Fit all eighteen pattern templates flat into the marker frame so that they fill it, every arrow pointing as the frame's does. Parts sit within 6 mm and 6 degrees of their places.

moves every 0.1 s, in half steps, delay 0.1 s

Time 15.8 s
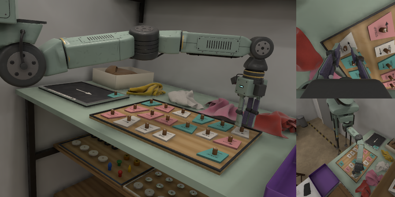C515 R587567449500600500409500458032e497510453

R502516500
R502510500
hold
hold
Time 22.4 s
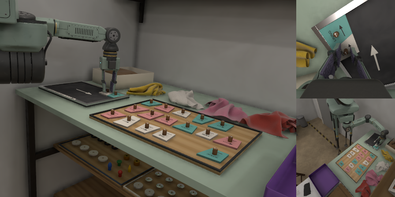C515 R458570538500600500409500458032e383507488

hold
hold
R498492500
R498484498
R501468490
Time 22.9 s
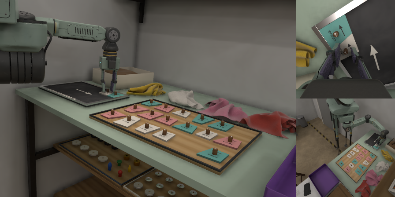C515 R458569538500600500409500458032e383506488

R504460478
R508460457
R515468435
R519478413e483484486
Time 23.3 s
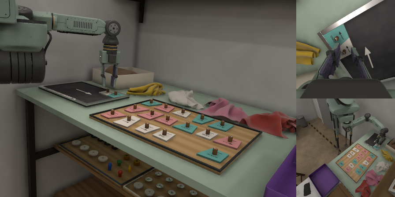C515 R460561530500600500409501458032e381501485

R520488398
R521496390
R526498384
R528498384
